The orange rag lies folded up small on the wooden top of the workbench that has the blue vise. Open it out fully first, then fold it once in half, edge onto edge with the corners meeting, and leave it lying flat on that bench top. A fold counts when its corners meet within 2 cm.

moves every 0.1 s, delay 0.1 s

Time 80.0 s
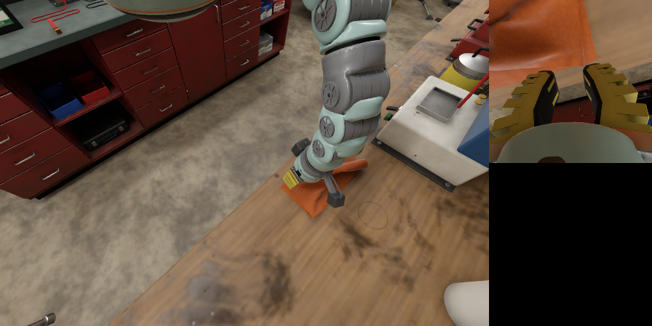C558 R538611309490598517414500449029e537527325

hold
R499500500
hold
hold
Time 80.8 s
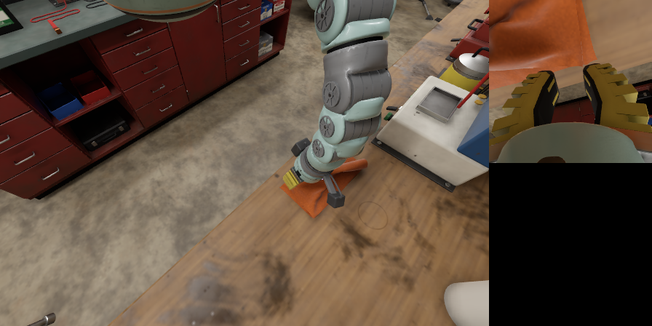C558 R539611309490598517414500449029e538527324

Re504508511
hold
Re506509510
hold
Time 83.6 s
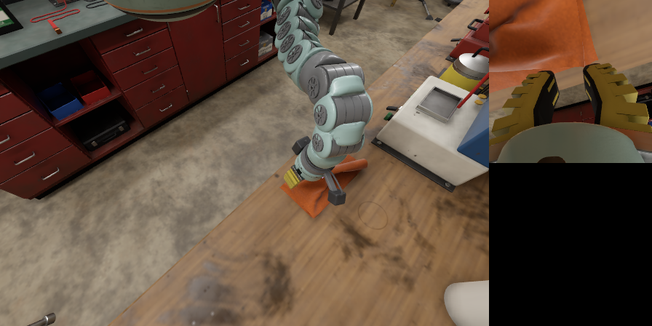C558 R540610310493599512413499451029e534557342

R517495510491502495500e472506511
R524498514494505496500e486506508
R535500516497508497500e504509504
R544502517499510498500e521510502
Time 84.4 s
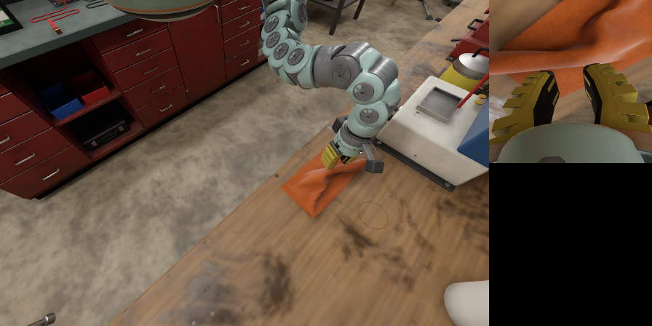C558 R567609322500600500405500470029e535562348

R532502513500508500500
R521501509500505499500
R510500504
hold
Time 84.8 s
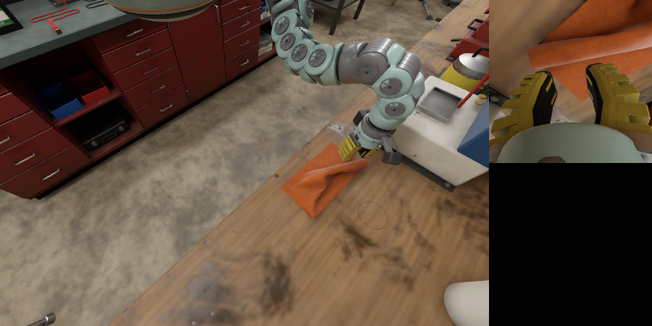C558 R579610328500600500402500479033e547563352

R500500500500500500500
hold
hold
R500500500500500500497
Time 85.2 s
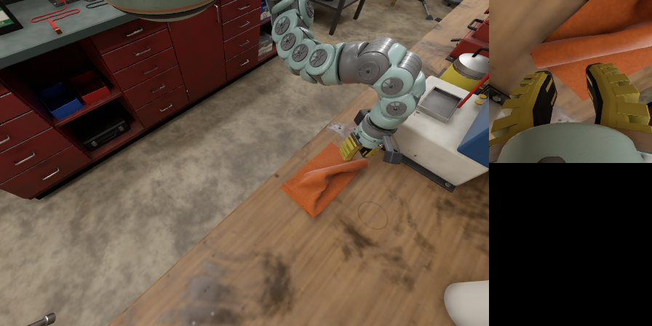C558 R580610328500600500402500479033e547563352

hold
hold
R501500499500507500500
R502500499500515500500
R503500499500519500500
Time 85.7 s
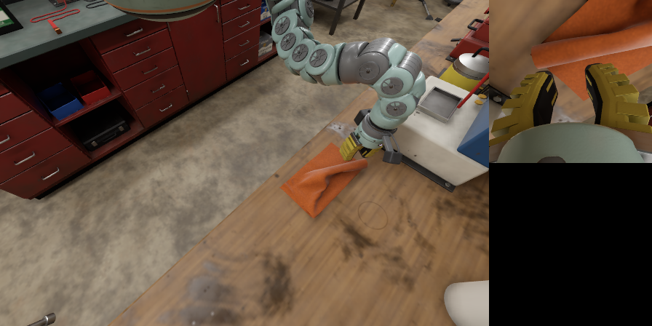C558 R580610328500600500401500483032e548563352

R503500499500519500500
R504500498500518500503
R504500499499518500504
R504500499499518500500
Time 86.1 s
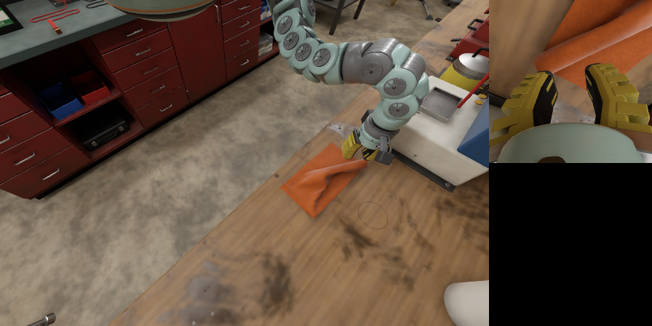C558 R581610327500600501400500510032e549563352

R502500499500519500505
R503500499500519500500
R503500499500518500500e505494503
R504500499500518500500
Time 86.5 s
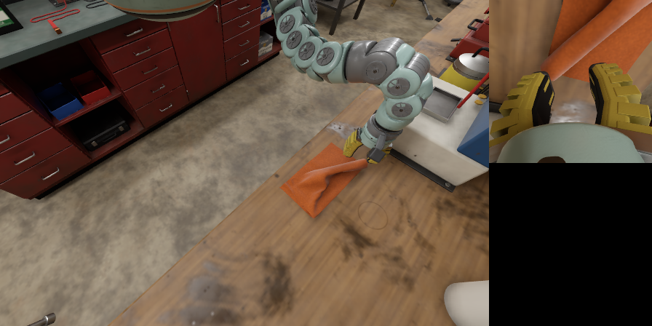C558 R583610327500600500407500536038e551562352

R504499499500518500500
R504500499500518500500
R503500499499518500503
R504500499499518500500
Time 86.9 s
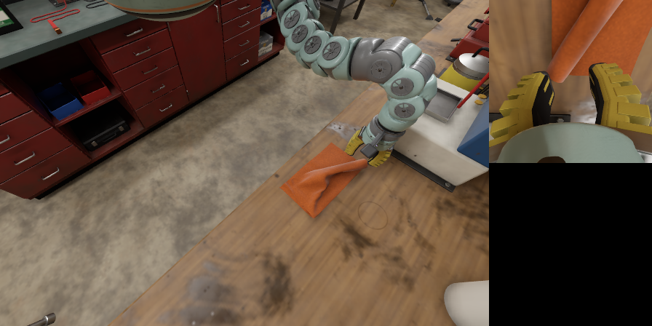C558 R584610326500600501419500559038e554560353

R504500499500518500500
R504499499500519500500
R503500499500519500504
R503501499500518500500e504500501
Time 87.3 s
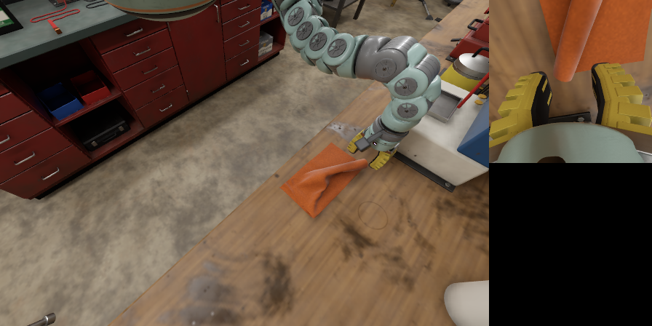C558 R586610326500600500438500579043e556559354

R503500499499518500500
R503499498499518500500e503501499
R503500499500518500500
R503500498500518500500
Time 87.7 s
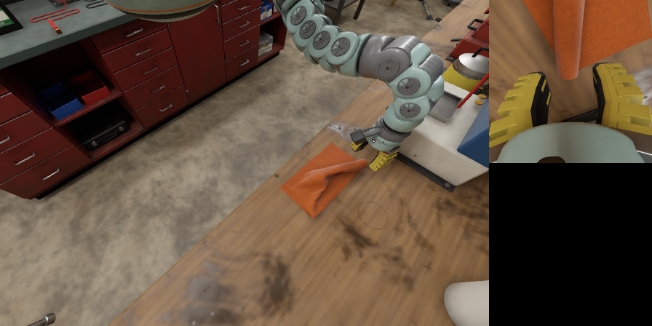C558 R587610326500600500461500592045e558559355

R504500500500517500500
R503500499500511500500
R501500500
hold
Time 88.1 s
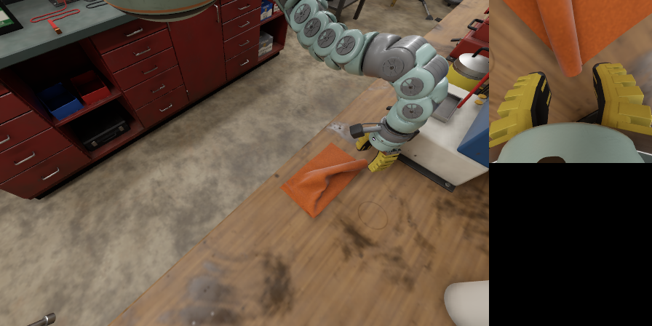C558 R588610325500600500483500599045e560558355

hold
R499505500500498500500
R498509500500497500495
R496512500500496500500
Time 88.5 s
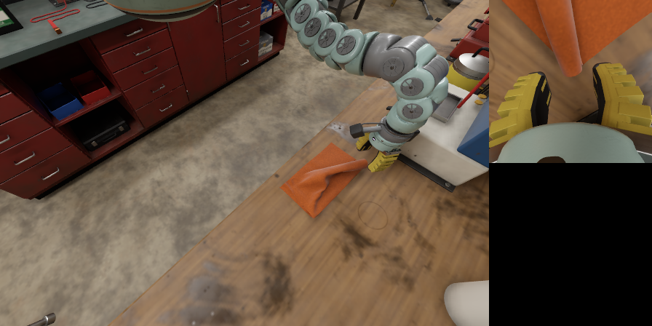C558 R588611325500600500482500598045e560558355

R497512499500495500492
R497511499500495500500
R498509500
R498506500499498500500
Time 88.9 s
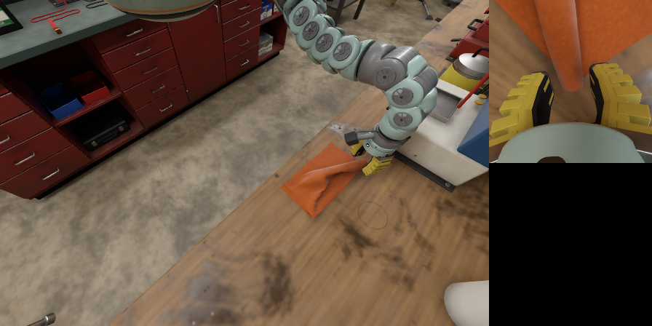C558 R587616325500600500476500597038e559561355

hold
hold
R500500500500500500462
R500500500
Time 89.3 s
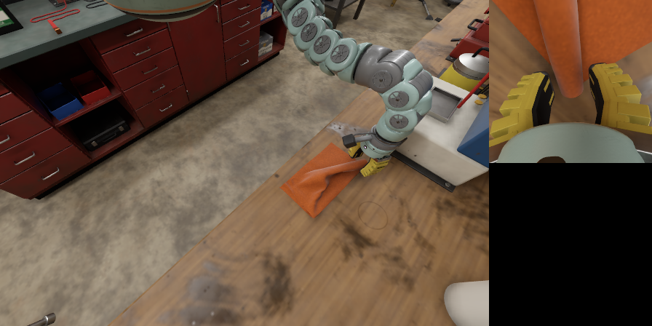C558 R586617325500600500474500597038e559562355

hold
hold
hold
hold
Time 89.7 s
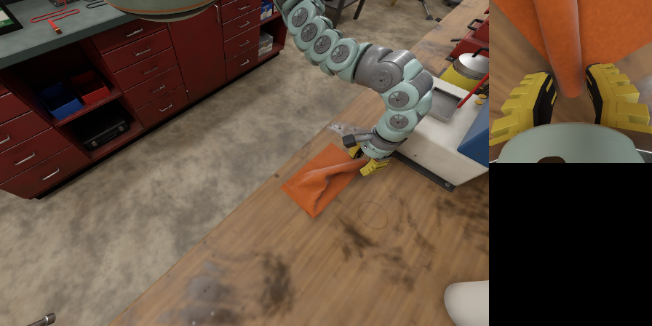C558 R586617325500600500474500597029e559562355

hold
hold
hold
hold
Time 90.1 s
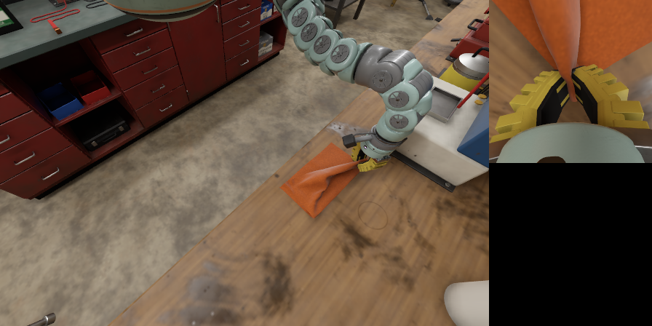C558 R586617325500600500474500597003e559562355

R500499500
R500495500500499500500
R499491501500498500500
R498489503500496500500
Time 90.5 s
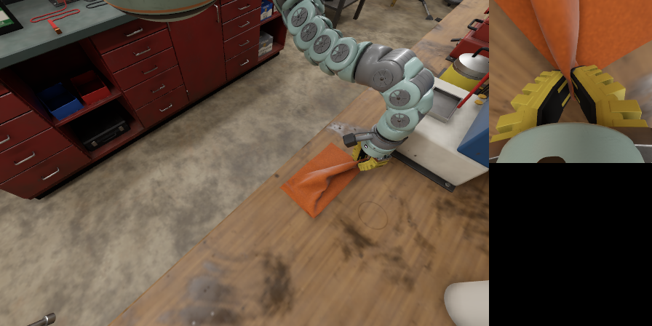C558 R586616325500600500473500596001e559562355

R496490506501495500500
R495492507501493500500
R495494507500493500500
R497497505
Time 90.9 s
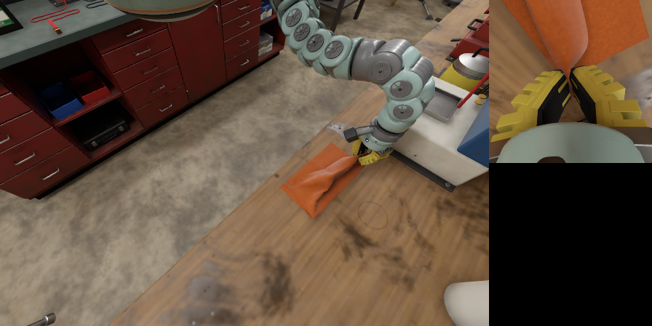C558 R585612327500600500465501594001e555561355

R499500503501498500500
hold
hold
hold
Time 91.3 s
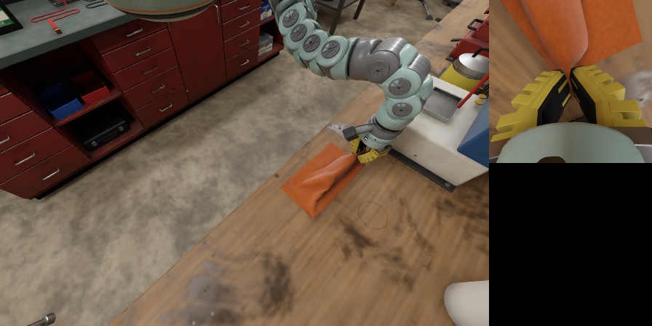C558 R584612328500600500463500593001e553561354

R497502503504497504500
R494505507509494507500
R494509509511493508500
R494512508510494507500
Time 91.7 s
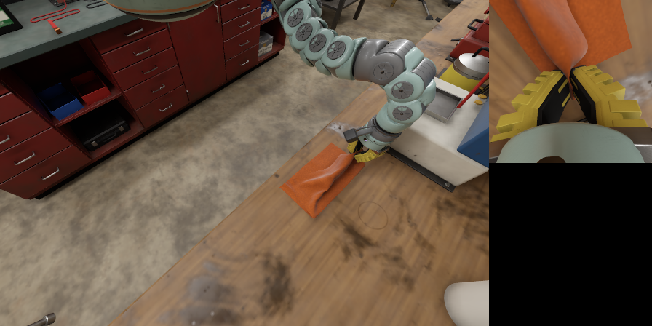C558 R582613330494599508458490590001e556561354

R495514508508494506500e521499503
R496514506506495505500e519498503
R497514505505496504500e517498501
R497511502504497503516e511499498
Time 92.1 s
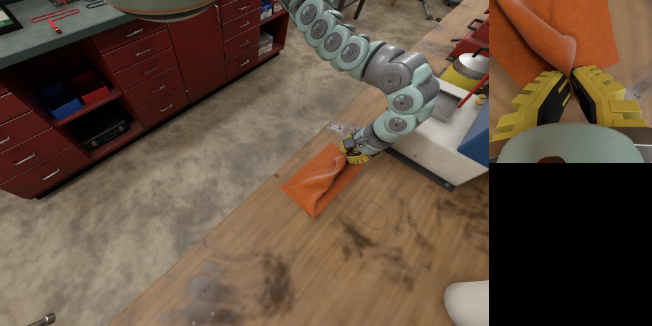C558 R581619333484597518452476585001e564560355

R499507501e506500499
hold
R500500500500500500500
hold
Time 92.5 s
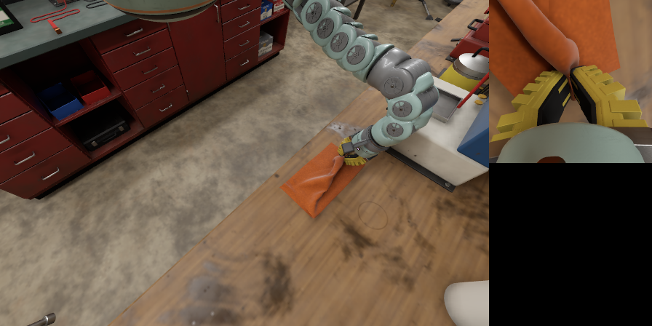C558 R580622333482596520451473583005e567560355

hold
hold
hold
R498501502498500496508
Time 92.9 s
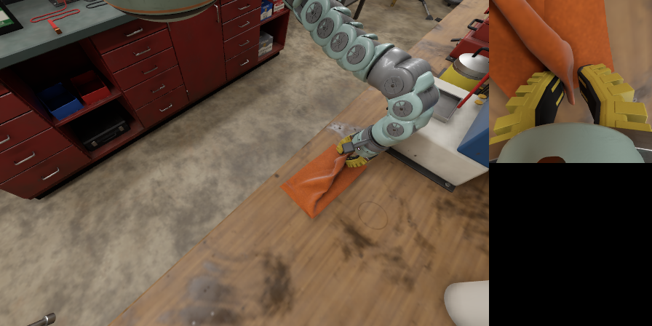C558 R580621333482596520451473583018e567560355

R497499501494500491517
R498498498492500491500e473504509
R502497494491500493508e474505504
R504499494492500495500e479507499
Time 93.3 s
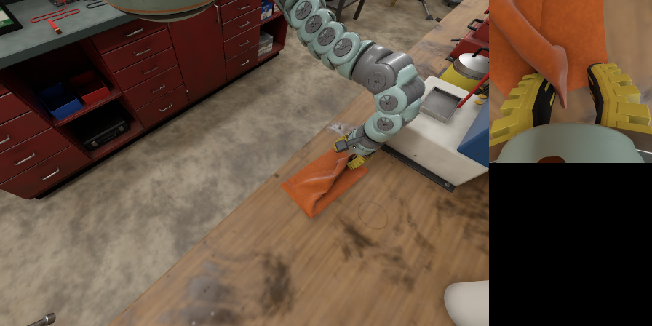C558 R579621333492599513449485585040e560561358

R503501495493500496507
R502503495495500497500
R503504495497500498500e495505499
R502504494e500505497
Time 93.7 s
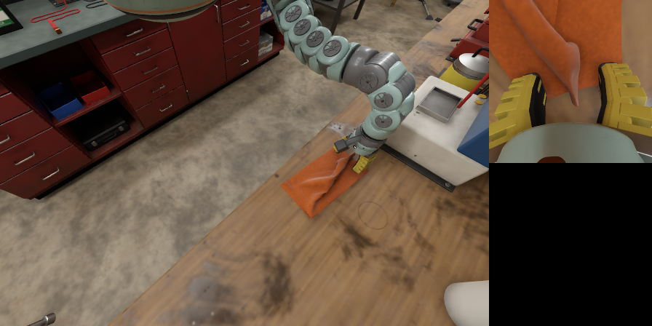C558 R581621331498600504448496585053e554563358

R501504494
R501503497501500500500
R501503499502500501500
R500503500502500501500
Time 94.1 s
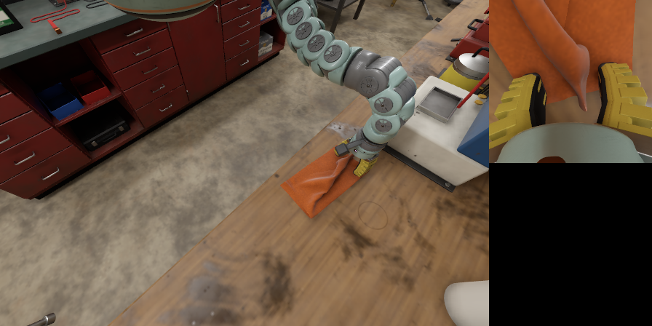C558 R582623329498600504448496586052e555565357

R499504501502500501500
hold
hold
hold
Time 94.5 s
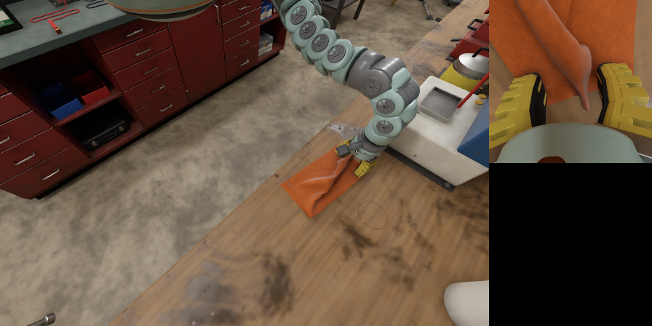C558 R582623329498600505449494586052e557564357

hold
hold
hold
hold
hold
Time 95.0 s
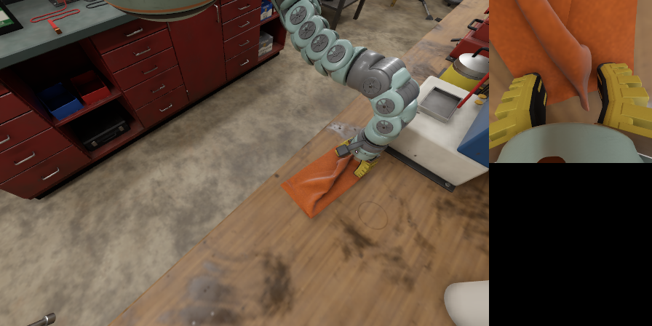C558 R582623329498600505449495586052e557564357

hold
hold
hold
hold
hold
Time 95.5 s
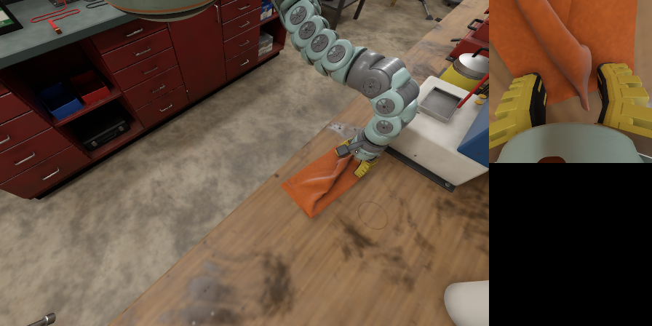C558 R582623329498600505449495586052e557564357

hold
R499503500502500502495
R500502499502499502489
R501501499
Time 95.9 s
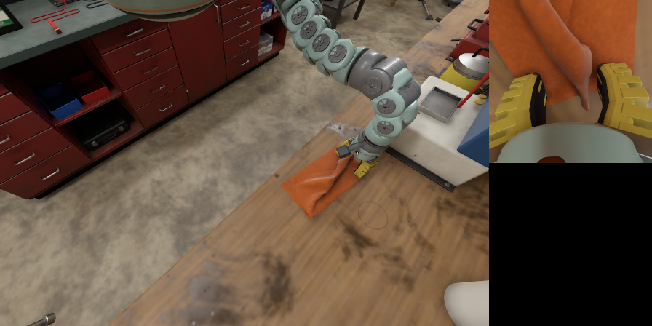C558 R582623328497600506448493585051e557564357

R500502498502500501484
R500502498
R500502498503501502482
R500502499
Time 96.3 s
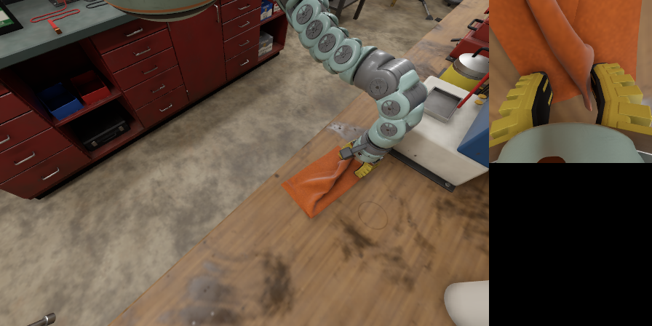C558 R583622327496600507448492585037e561563356

R501502498502500502490
R500502498502500501500
R501502498503500501500
R500502499
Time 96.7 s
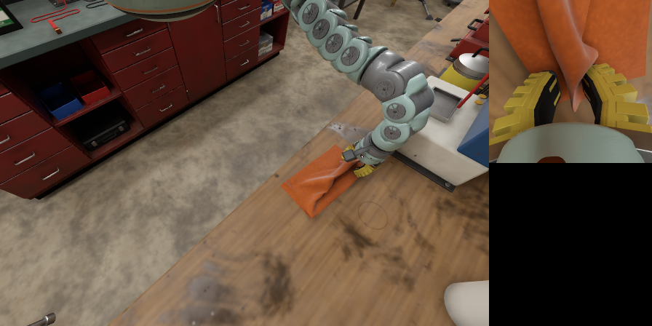C558 R584622326495599510449488585024e564561354

hold
hold
hold
hold
R499502500
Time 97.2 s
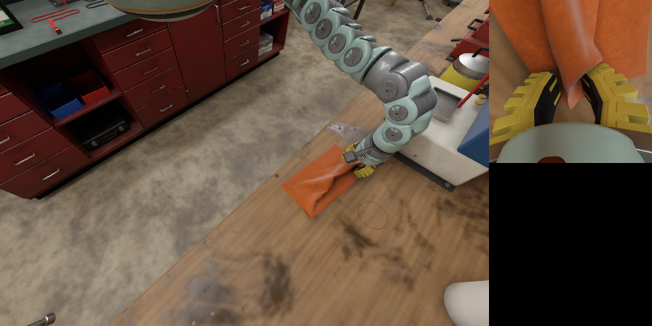C558 R584622326494599511449487585024e565560353

R499503500500500501490
R500504499501500501490
R500503498502500501500
R500504498503500502500
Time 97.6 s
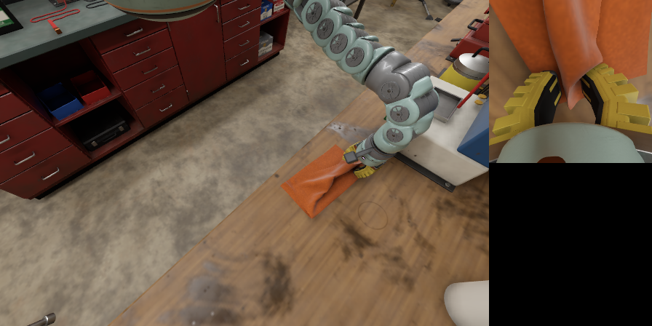C558 R584622325493599512449487585022e566560353

R500504499503500502500
R499504501502500501496
hold
R498504502
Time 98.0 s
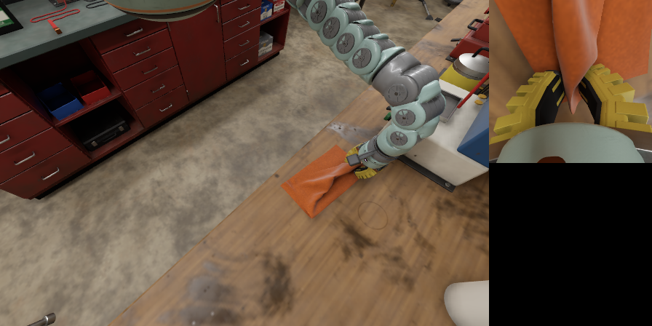C558 R585622324492599514449484585016e568557350

hold
hold
hold
R498505502497500499500
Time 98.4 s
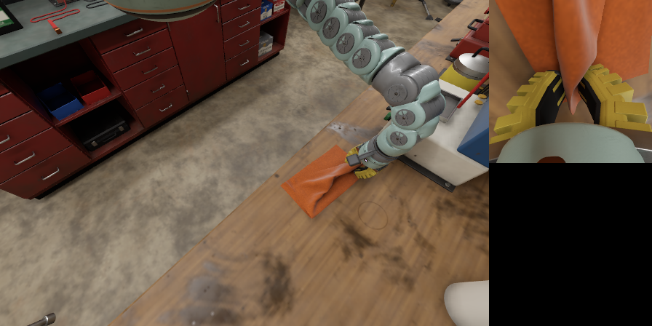C558 R585622324492599514449484585014e568557350

R497505502494500497503
R497504503494500497500
R497503504496500498508
R497503504497500498500
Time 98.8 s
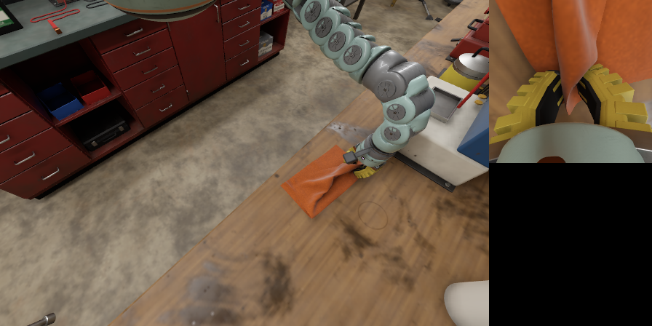C558 R584623324496600506449493586014e565560354

R497503504498500499509
R497503503498500499500
R498502503498500499504e488507504
R497503504498500499500e485509502
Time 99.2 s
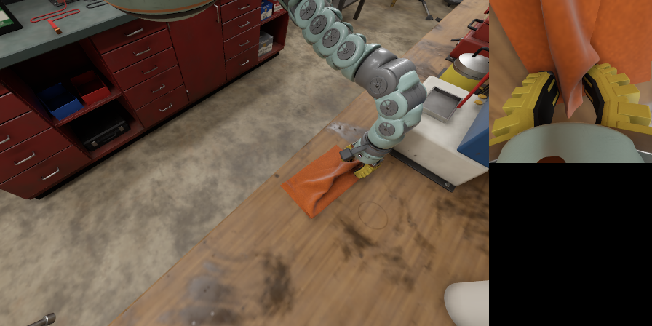C558 R584623326499600503449497586032e562561357

R497503504498499499504e485509500
R497503505e488507499
R497503505500500500496e491506498
Re495504499
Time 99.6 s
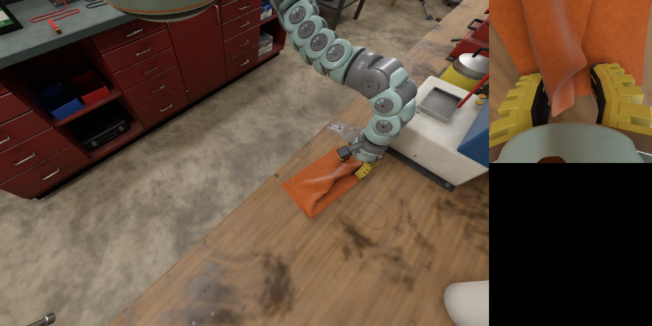C558 R583623327500600500448500585041e556564357

hold
hold
hold
hold
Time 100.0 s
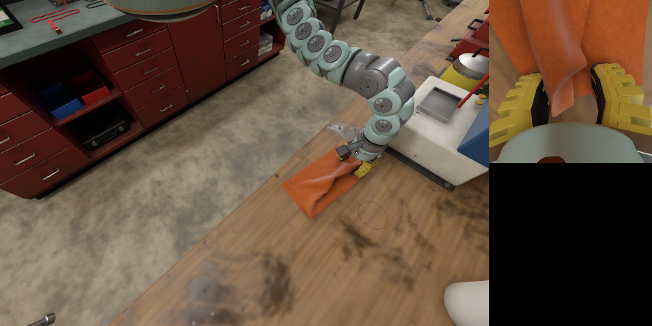C558 R583623327500600500448500586042e555565357

hold
hold
hold
hold
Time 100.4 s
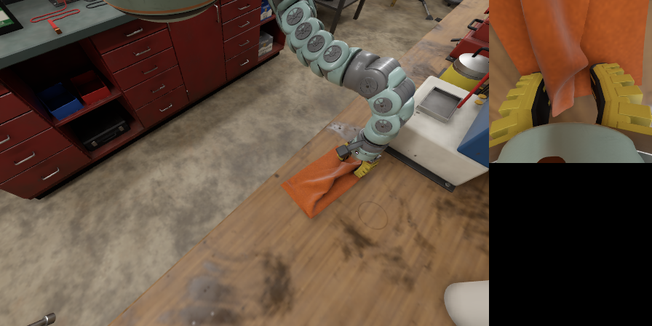C558 R583623327500600500448500586040e555565357

hold
R500499501
R500494501e497499497
R501487500500500500503e494498494
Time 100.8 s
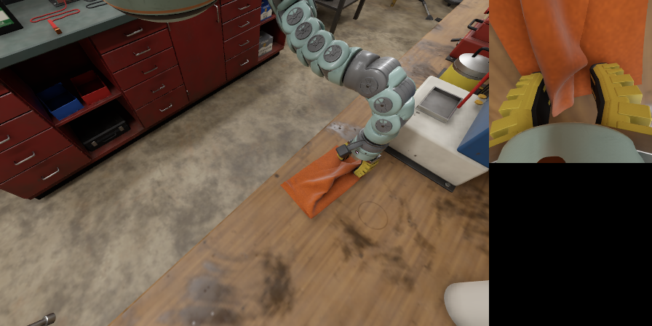C558 R583622327500600500448500586040e555565357

R501483500500501500496e492497494
R504486504500505500500e497498496
R507491506499509499488e497501499
R508495508499512499500
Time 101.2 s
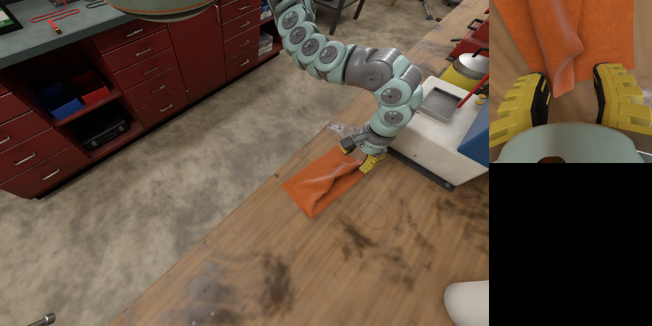C558 R584617328500600499452501588045e552564355

R507497507499512499500
R505499506500508500500
R502500502500503500500
hold
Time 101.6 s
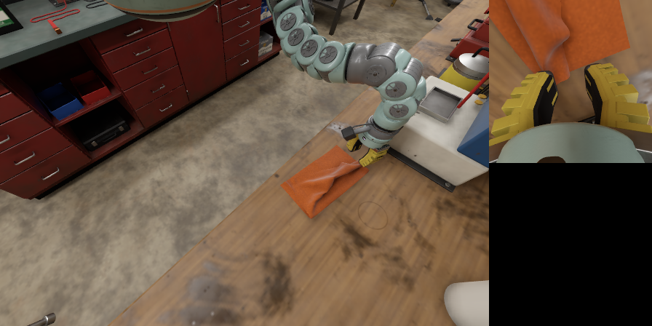C558 R586615331501600498465502594031e552564356

R500500500
R500501500
R500505499
R501510498
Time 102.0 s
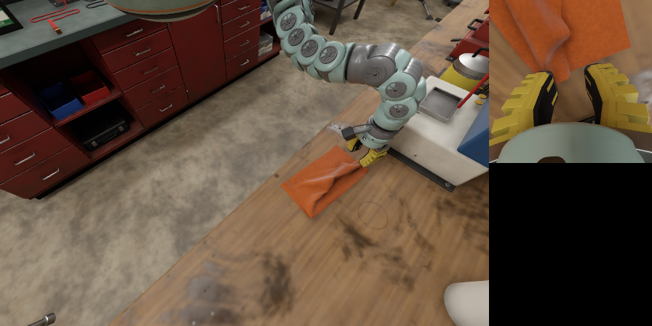C558 R586616331501600498465502594031e552564356

R500512499
R499511500
R499509500
R500508500
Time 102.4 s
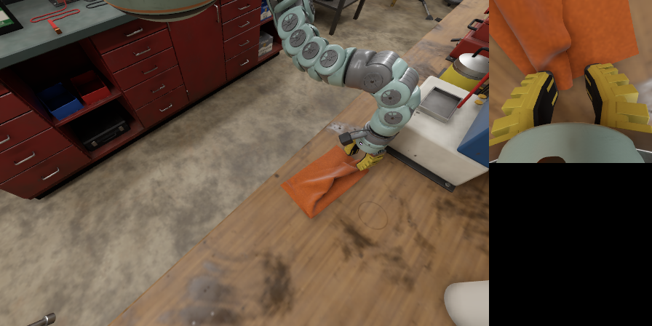C558 R586620330501600498465502594031e553566357

R501506500
hold
R500500500
hold
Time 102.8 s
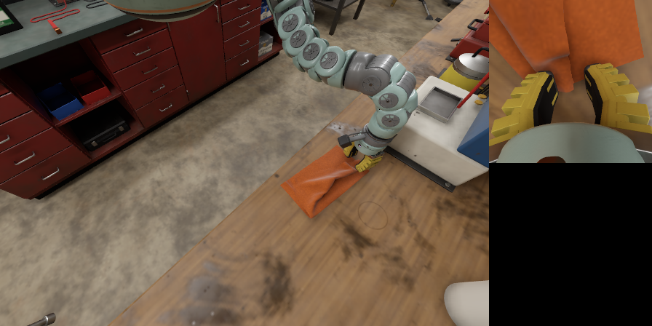C558 R586622330501600498465502593030e554568357

hold
R500495500501499500500
R500489499501497501494
R501487495502495501500
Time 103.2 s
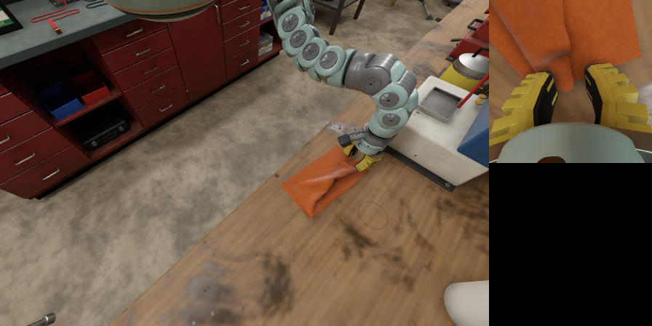C558 R586621330501600499464501593031e554567357

R502489493503492501488
R503493491504490502500
R502498489504489502483
R504499490504489502500
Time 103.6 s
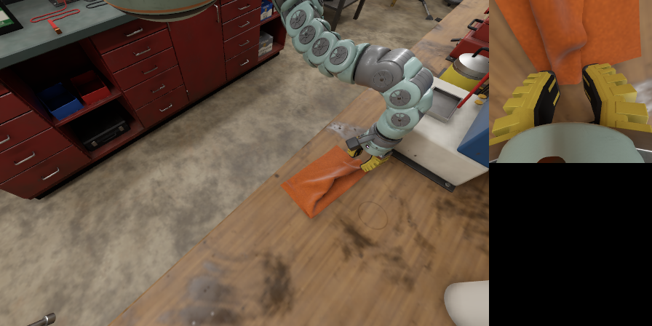C558 R587617327499600503453497588023e558563355

R502499490503490502500
R502499494
R501500497500498500500
hold
